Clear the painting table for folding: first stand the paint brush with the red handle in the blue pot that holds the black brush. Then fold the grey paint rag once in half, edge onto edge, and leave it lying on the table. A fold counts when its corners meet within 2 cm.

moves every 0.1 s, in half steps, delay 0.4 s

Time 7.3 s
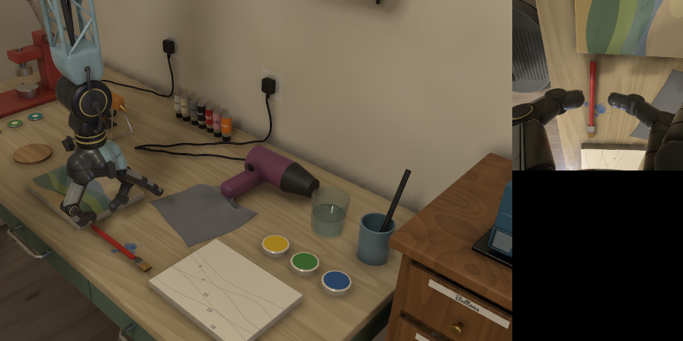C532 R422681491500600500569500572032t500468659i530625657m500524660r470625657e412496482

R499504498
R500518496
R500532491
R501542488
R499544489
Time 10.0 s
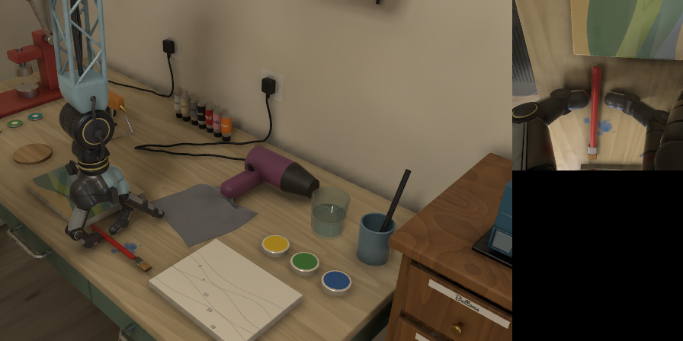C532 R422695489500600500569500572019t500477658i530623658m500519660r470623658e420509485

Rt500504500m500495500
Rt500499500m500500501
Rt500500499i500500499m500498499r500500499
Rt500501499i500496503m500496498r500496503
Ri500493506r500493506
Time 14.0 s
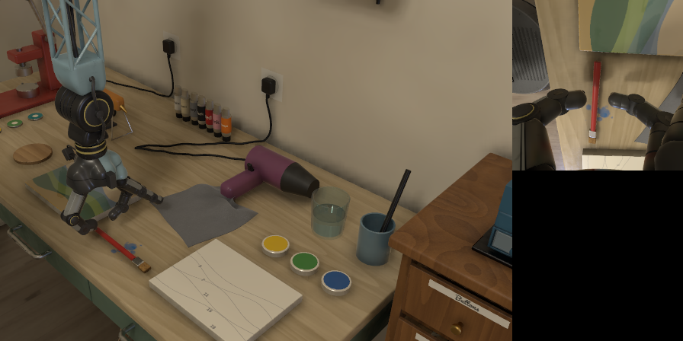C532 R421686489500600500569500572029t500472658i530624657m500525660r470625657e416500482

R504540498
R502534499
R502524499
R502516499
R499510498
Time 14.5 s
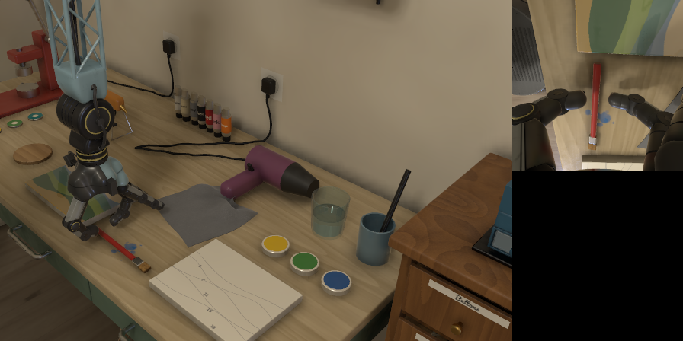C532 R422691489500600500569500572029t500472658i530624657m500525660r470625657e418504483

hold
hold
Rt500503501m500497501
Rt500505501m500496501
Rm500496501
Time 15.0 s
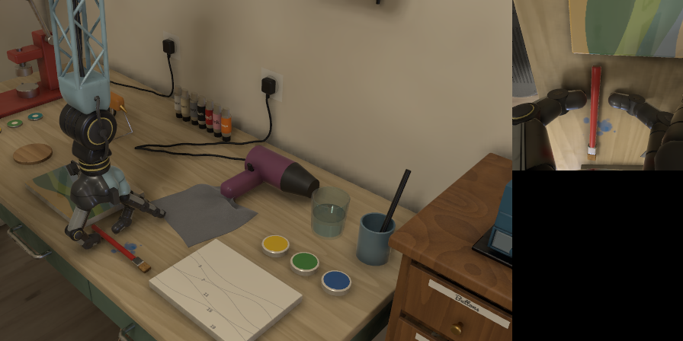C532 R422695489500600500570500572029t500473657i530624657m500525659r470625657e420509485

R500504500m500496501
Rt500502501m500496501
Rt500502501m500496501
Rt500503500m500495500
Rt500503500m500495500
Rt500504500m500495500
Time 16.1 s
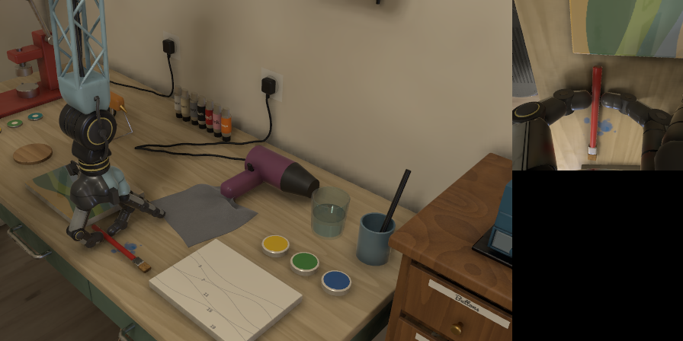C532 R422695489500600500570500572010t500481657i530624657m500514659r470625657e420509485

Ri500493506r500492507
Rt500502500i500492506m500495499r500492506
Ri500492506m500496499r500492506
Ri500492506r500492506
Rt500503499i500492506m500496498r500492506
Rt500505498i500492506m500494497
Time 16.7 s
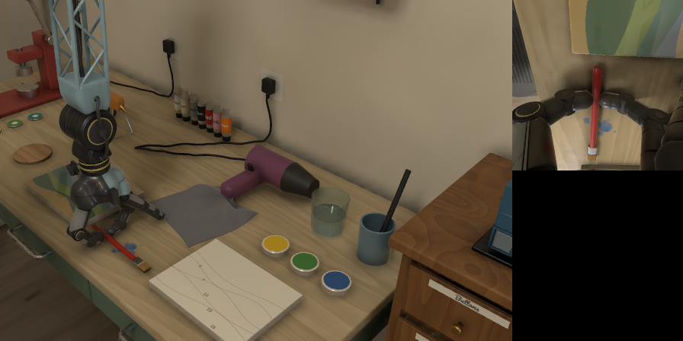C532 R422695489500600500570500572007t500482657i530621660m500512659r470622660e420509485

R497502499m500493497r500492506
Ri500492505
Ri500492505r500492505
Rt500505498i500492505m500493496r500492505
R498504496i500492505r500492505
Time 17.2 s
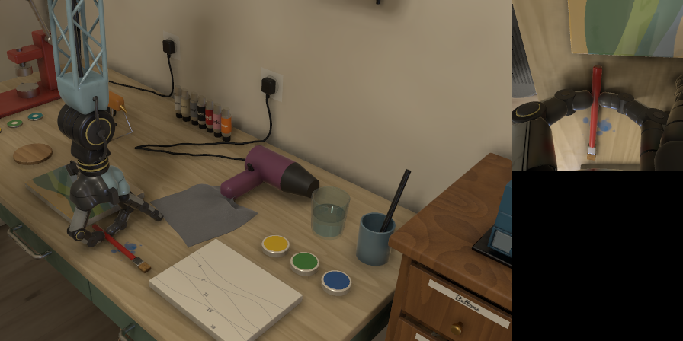C532 R422695489501600501570498572006t500482657i530616664m500511659r470616664e420509485

Ri500492505r500492505
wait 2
R496498497i500492505r500492505
R496490497
R498482496i500492505r500492505
R503474496497502504500i500492505r500492505
R515456499502506499500i500492504r500492504
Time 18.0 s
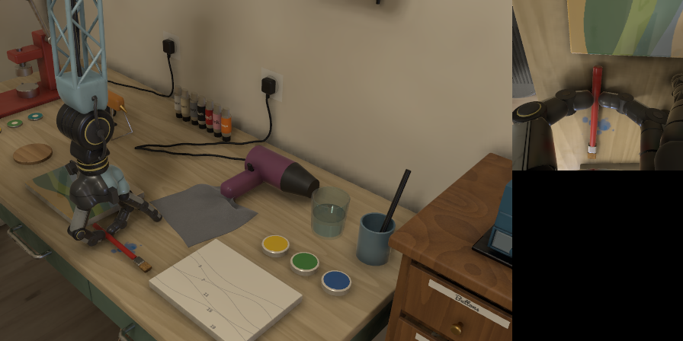C532 R422695489502600502569497572005t500483657i530612667m500511660r470612667e420509485

R528436497507510496500
R543412496513516494500
R555398495519522493500i500496501m500493496r500496502
R563392495522526491500
R570398496523528488500
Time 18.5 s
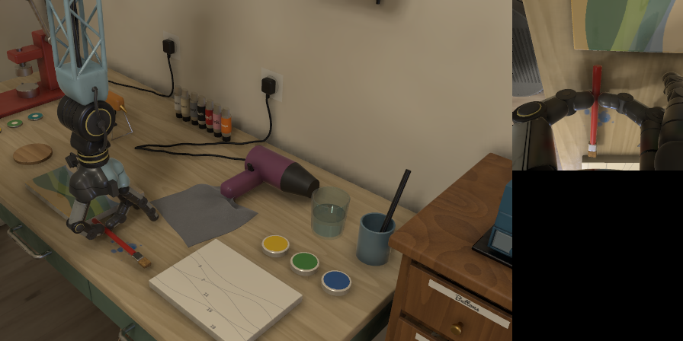C532 R423689489501600502571498571004t500483657i530600674m500511660r470601674e419503482

R585416495527532487500e515440401
R598434495530536485500e528464410
R607452495535538485500e543486416
R612460495537540484500
R611466498536540482500
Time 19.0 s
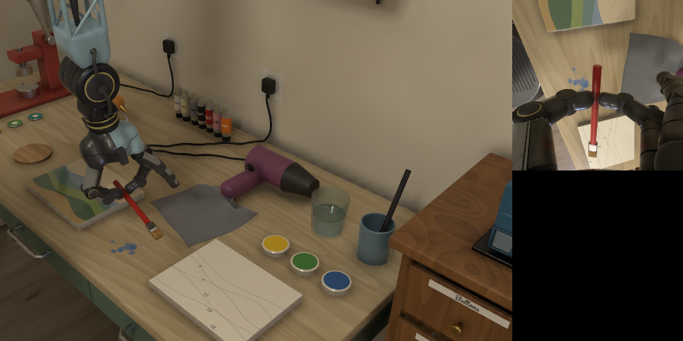C532 R438663488511598517582482554004t500483657i530594676m500511660r470595676e421480458

R613466497536540482500
R611466498538540481500
R613466497538542481500
R613466497538542481500
R612466500536540482500
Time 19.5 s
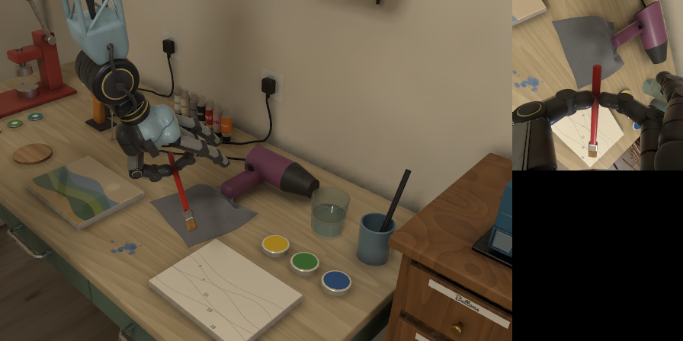C532 R465650488533587536590459515004t500483657i530594676m500511660r470594677e430476438

R610468501535540480500
R610468501537540479500
R612468500537542479500
R614468501536542482500
R615472502536540482500
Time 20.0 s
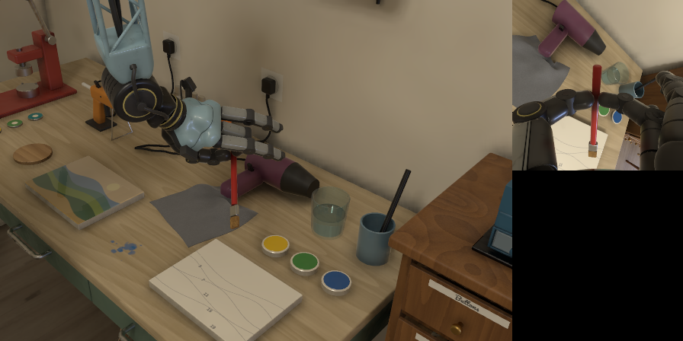C532 R495640487560567543580449468004t500483657i530594676m500511660r470594677e440482427

R618480503533540481500
R623492501531538482500
R625502504529534483500
R626510502528532484500
R622514502526530485500
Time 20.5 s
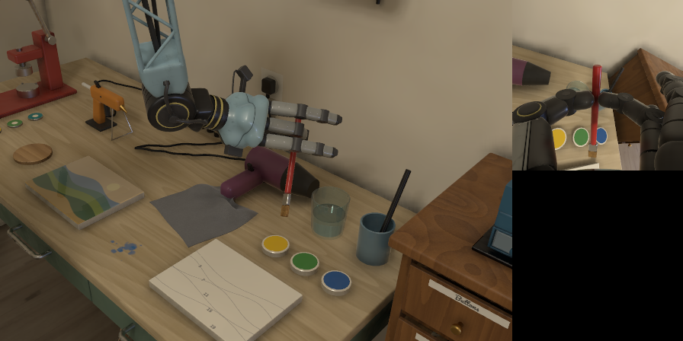C532 R525631487583544534553455428004t500483657i530594676m500511660r470594677e449492425

R602512503521526487500
R578510503516520492500
R541506502509510496500
hold
hold
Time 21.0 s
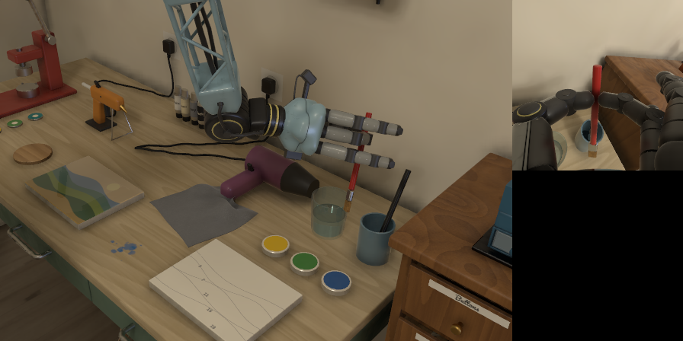C532 R558631487596525515522471407004t500483657i530594676m500511660r470594677e460512428

R499500503
R500502500
R497508495
R492518488
R492536488
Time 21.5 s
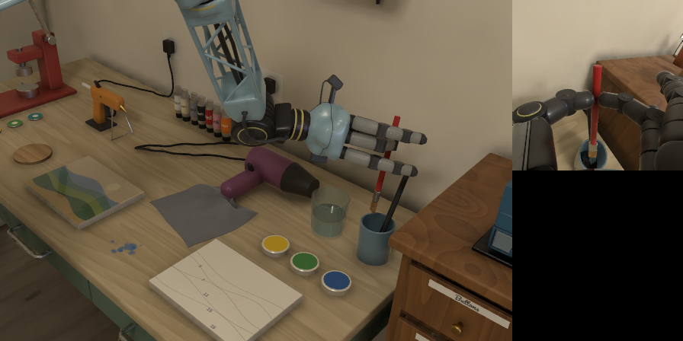C532 R568632487598520508513478403004t500483657i530594676m500511660r470594677e463520430

R496550491502500499500
R498558496
R499560498e516554505
R498560501e516558505
R500558500
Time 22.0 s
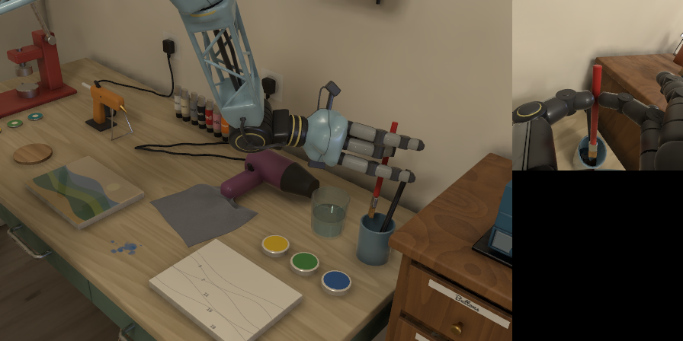C532 R567636485598520508513477403004t500483657i530594676m500511660r470594677e464522430

R500548500
R500534500
R500522500
R499516498
R500508500
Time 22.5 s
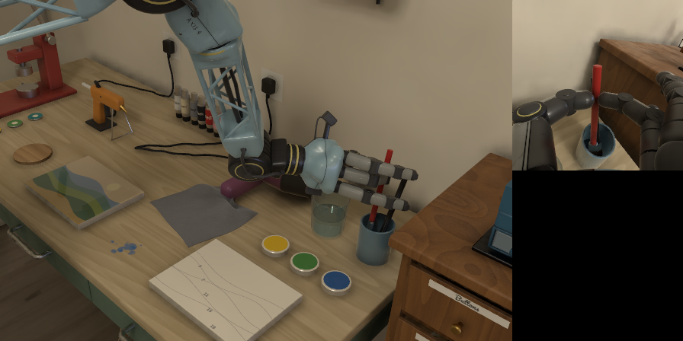C532 R567651485598520509513478403004t500483657i530594676m500511660r470594677e468535431

hold
hold
hold
Rt500502502m500496500
Rt500487514i500499501m500513513r500499500
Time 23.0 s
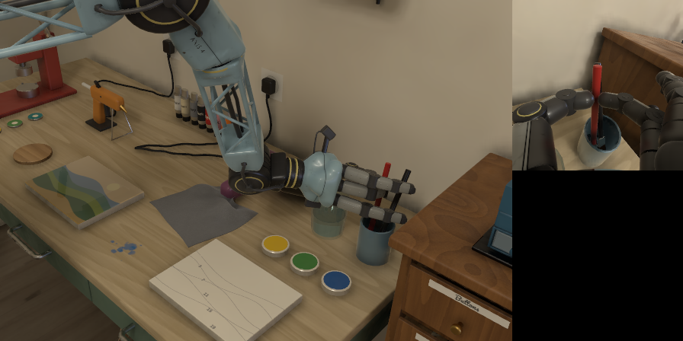C532 R567657485598520509513478403004t500483657i530594676m500511660r470594677e469541432

Rt500461523i500498502m500544523r500497501
Rt500435517i500497502m500564518r500497501
Rt500442506m500562504
Rm500539496
Rt500484496m500519495
Rt500493498m500507498
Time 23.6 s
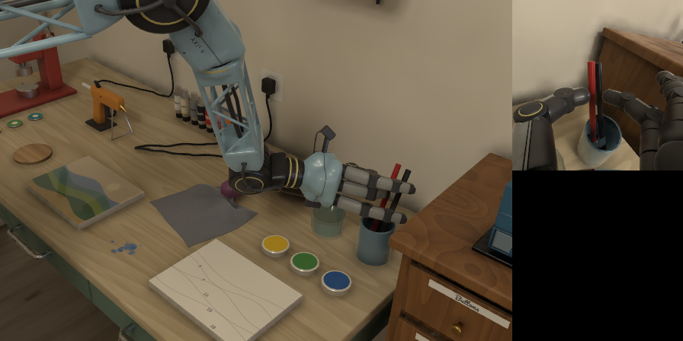C532 R567657485598520509513478403033t500470671i530594677m500526675r470593677e469541432

Rt500495499
R486494498t500503498i500496500m500497499r500496500
R462482496t500508498i500492500m500492500r500492500
R431468497501502502500t500509499i500490500m500490500r500490500
R405456498504508507500t500508499i500490500m500490500r500490500
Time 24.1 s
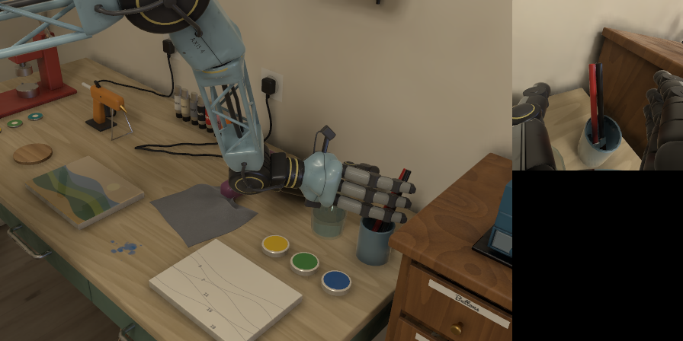C532 R567657485598520509513478403152t500413678i530591678m500589678r470591678e469541432

R395462506510514515500t500507500i500490500m500490500r500490500
R401474516517524525500t500506500i500490500m500490500r500490500
R412488522522530534500t500505500i500490500m500490500r500490500
R420494527522534538500t500505500i500489500m500489500r500489500
R424496527522534538500t500506500i500489500m500489500r500489500
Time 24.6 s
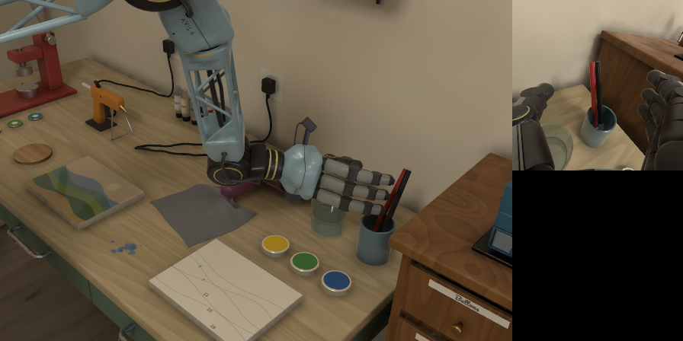C532 R554652484597522507512480403135t500421676i530579678m500579678r470580678e467532432

R424498527524534539500t500507500i500489500m500489500r500489500e494472483
R426496526524534539500t500508499i500489500m500489500r500489500e497476477
R428496525524534539500t500509499i500489500m500489500r500489500
R428498527524532539500t500509500i500489500m500489500r500488500
R428498525524532539500t500510500i500489500m500489500r500488500
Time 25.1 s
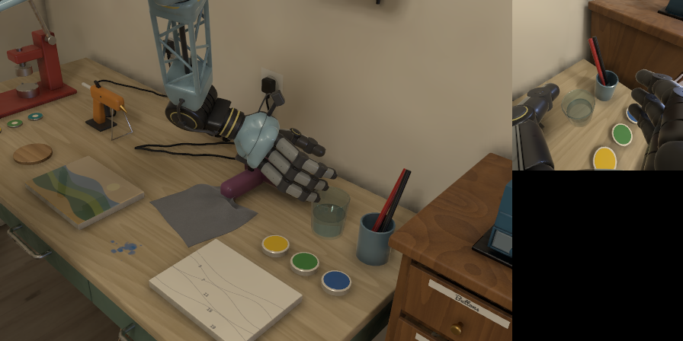C532 R531648489587548490490498401110t500429676i530563678m500562678r470563678e463519431

R427498523524534539500t500510500i500488500m500488500r500488500
R427498523522534540500t500510500i500488500m500488500r500489500e512506461
R426502526523532542500t500510500i500488500m500488500r500489500
R423510525525532541500t500511500i500495500m500495500r500495500
R417528526523532538500t500511500i500495500m500496500r500495500
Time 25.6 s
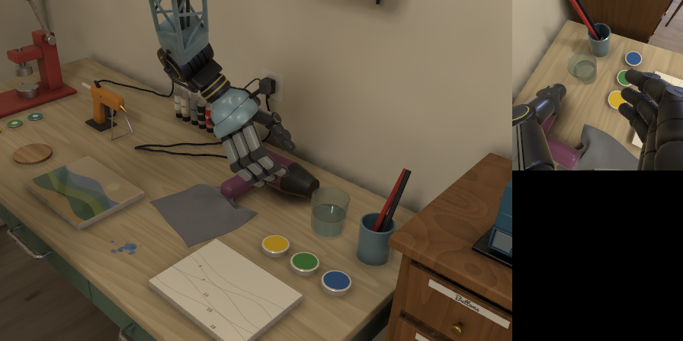C532 R513649495565574482463510408084t500439676i530548678m500547678r470548678e462514425

R411552527522530536500t500512500
R410568530521526532500t500508500i500499500m500499500r500499500e528568479
R411578527520524530500t500503499i500497499m500497499r500497499
R419574525518520527500t500501500i500499500m500499500r500499500
R436560519513516521500t500504500
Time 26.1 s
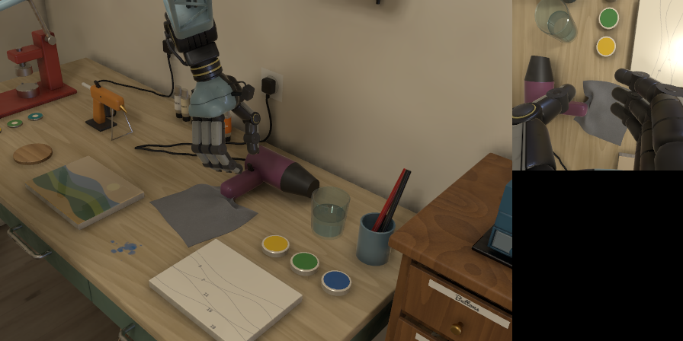C532 R493650501531594486434510425055t500454676i530533678m500532678r470533678e466518417

R459538512509512513500t500502500
R480518505t500505499i500498500m500498500r500498500
Rt500502500i500501500m500501500r500500501
Rt500502500i500499500m500499500r500499500
Ri500501500m500501500r500501500
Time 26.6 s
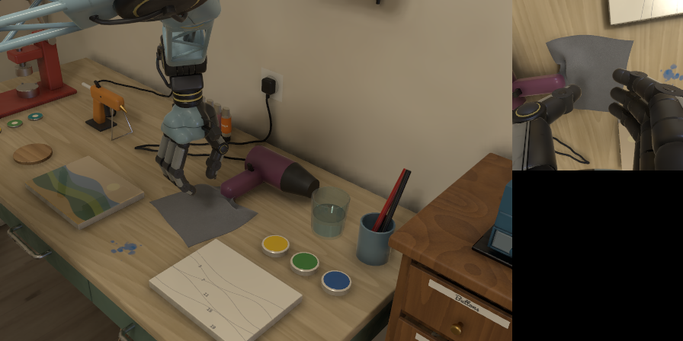C532 R470667508505600497418502442044t500463676i530530678m500530678r470530678e472534414

R500510500t500500501i500502500m500502500r500502500
R499530503t500499500r500502500
R499554503i500501500m500501500
R497574504
R497574504e508556512
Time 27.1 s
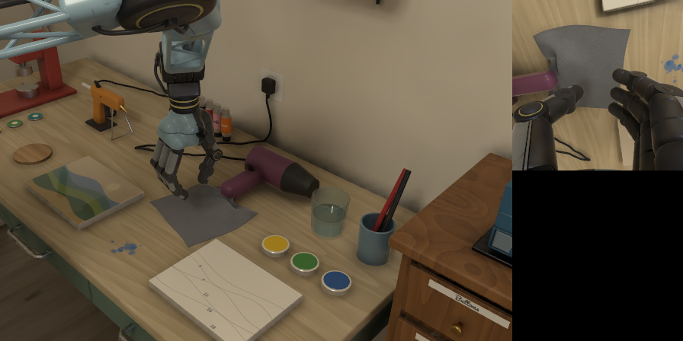C532 R466671509501600500416500446040t500467676i530530678m500530678r470530678e472536413

R498560501e506548508
R502538499e504528503
R500524500e501514506
R498516501e500508504
Re500506504
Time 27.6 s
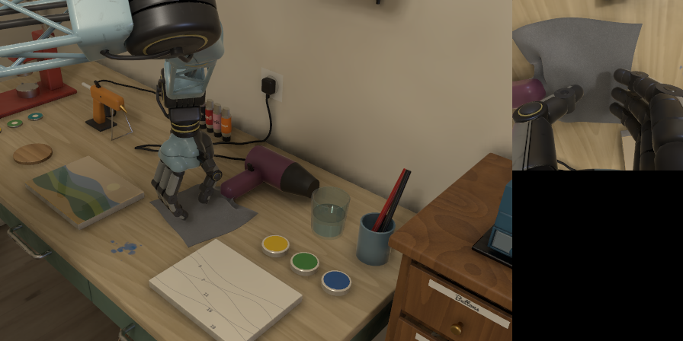C532 R465687510500600500416500446042t500466676i530532678m500532678r470532678e473546417

hold
Rm500501501
hold
Rt500501500i500501500
R497510499
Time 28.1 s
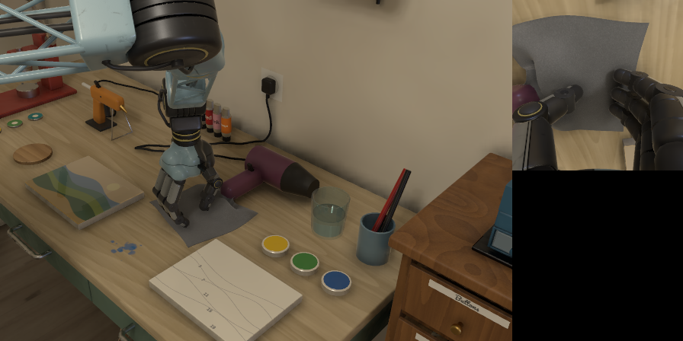C532 R466690510500600499416500446042t500466676i530531678m500531678r470531678e474550418

R493508495
R485506488
R476506479t500501501m500503502r500502501
R469506473
R468506471m500505502r500503501
R468506471
R467508470m500506502r500505501
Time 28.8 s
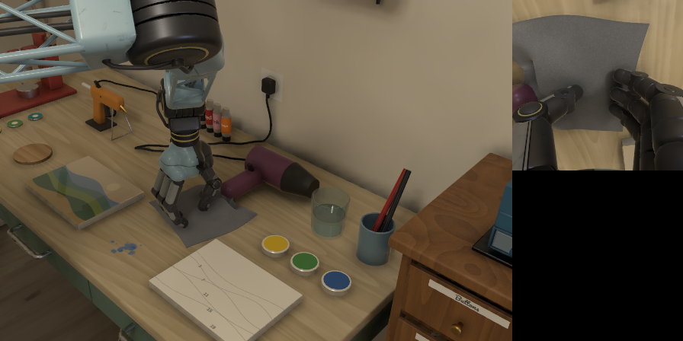C532 R465690509500600500416500446040t500466676i530531678m500529677r470530678e474549418

R468502471m500507501r500506501
R471494474t500502499m500508501r500507501
R483476484m500509501r500503500
R499454498m500503500r500499500
R519440511t500499500m500498500e496468487
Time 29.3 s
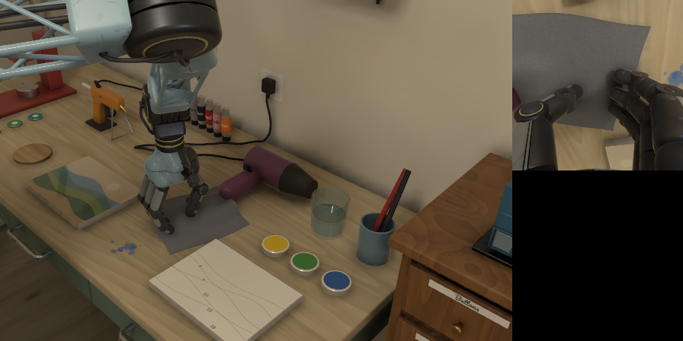C532 R457690503501600500416501446039t500465677i530531678m500528678r470528677e474546415

R533434521m500496500
R538438526
R531448522
R521468514
hold
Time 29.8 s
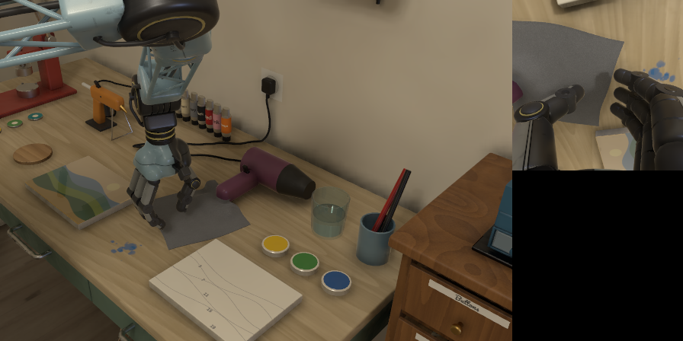C532 R455682500501600500416501446045t500467676i530532678m500535679r470533678e473539412

R501498502
hold
hold
R508500507500482500500t500497500i500503500m500503499r500503500
R514500515500462500500t500493500i500506500m500506499r500506500
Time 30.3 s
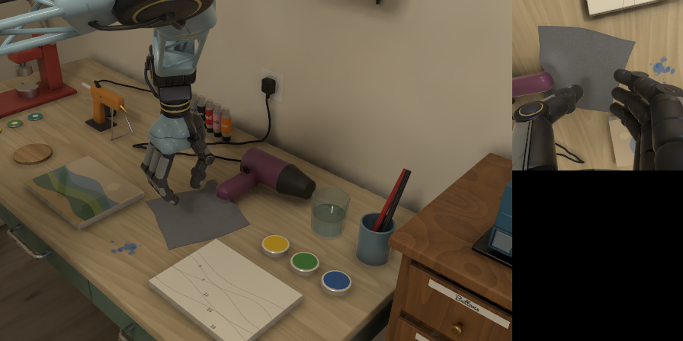C532 R462671505500600500416500446042t500467676i530532678m500532679r470532678e472534411

R523498524500444500500t500490500i500509500m500509500r500509500
R530498528500432500500e505528506
R533498530500424500500e505530506
R531498531500424500500e504528509
R532496533500424500500e503526514
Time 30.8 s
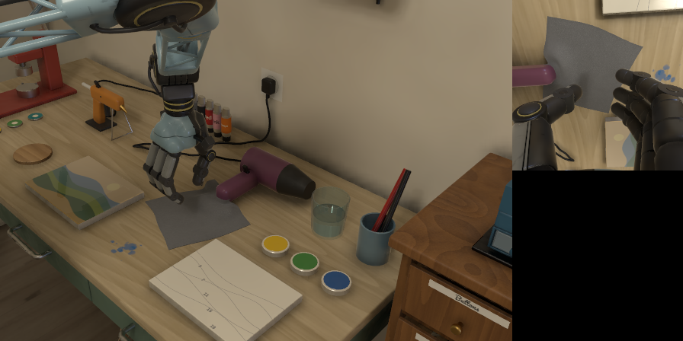C532 R464671507500600500427500432050t500463676i530536678m500536678r470536678e472535411

R530498532500424500500e503526514
R531498531500424500500e502526517
R533496530499424498500e502526517
R531498531499424498500e501526520
R532500533502424499500
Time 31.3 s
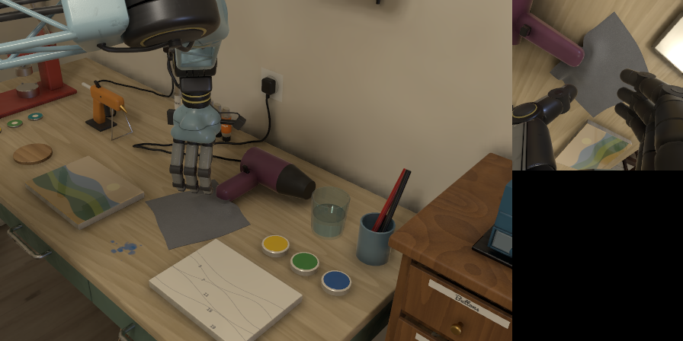C532 R472670515499600500486500401061t500457676i530541678m500541678r470541678e473542414

R537512538502430499500
R545530545500442500500
R541546542500460500500
R527552527501478497500
R513550512501492497500
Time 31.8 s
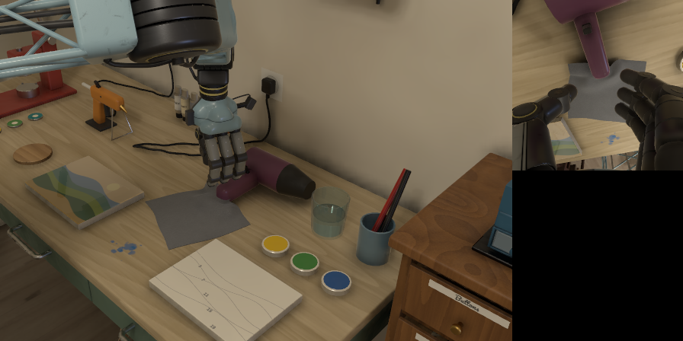C532 R481670523500600500552500415061t500457676i530541678m500541678r470541678e474549419

R504548503501498497500
R498546501
R500536500
R500522500
hold
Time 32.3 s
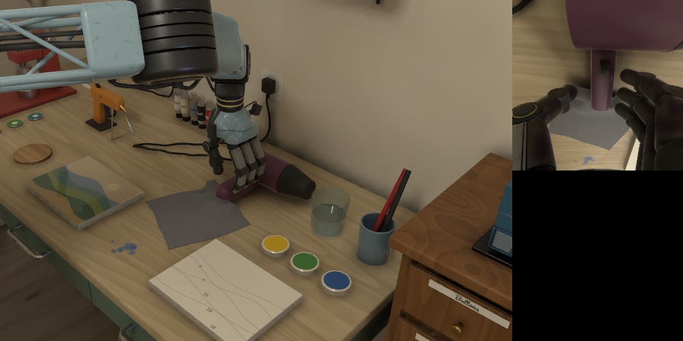C532 R488682530500600499572500431061t500457676i530541678m500541678r470541678e473560427

hold
hold
hold
R504500496t500502500i500498500m500498500r500498500
R509500491t500505500i500495500m500494500r500495500
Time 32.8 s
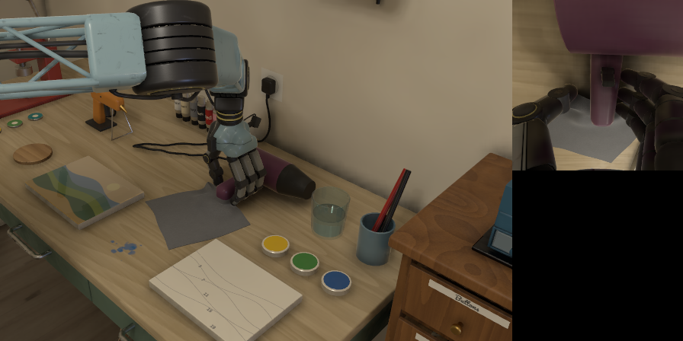C532 R488689530500600500572500431061t500457676i530541678m500541678r470541678e472565429

Rt500509500i500492500m500491500r500491500
Rt500511500i500490500m500489500r500489500
R500500500t500512500i500489500m500489500r500488500
Rt500512500i500488500m500489500r500489500
Rt500504499i500498500m500497499r500497499
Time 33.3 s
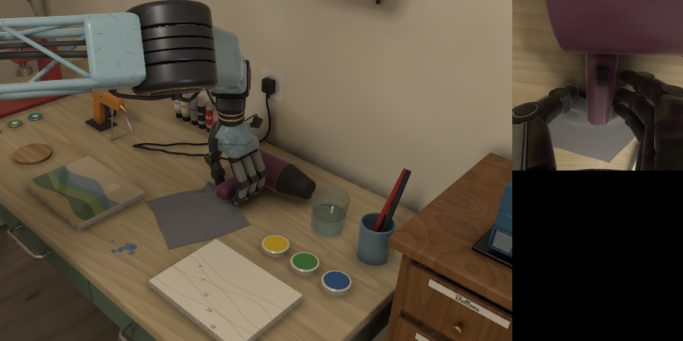C532 R489689529500600500572500431055t500459676i530538678m500538678r470538678e473565428

Rt500514495i500493498m500491497r500491497
Rt500524491i500488496m500486495r500485495
Rt500526490i500486496m500485496r500484496
Ri500487496m500485496
R498492501
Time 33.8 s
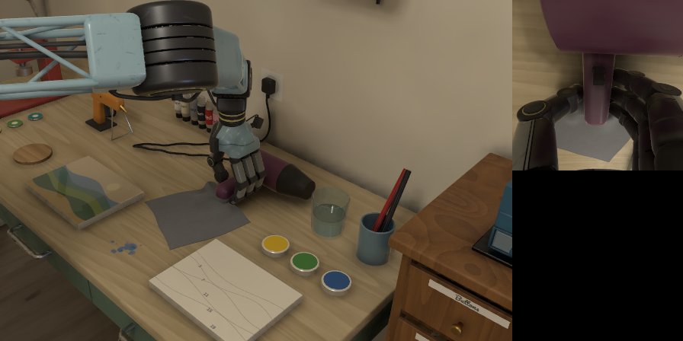C532 R489689529500600500572500431035t500469676i530527678m500527679r470529679e473565428

R501486502
R504480504
R508476507
R515480517
R525490528
R530496532
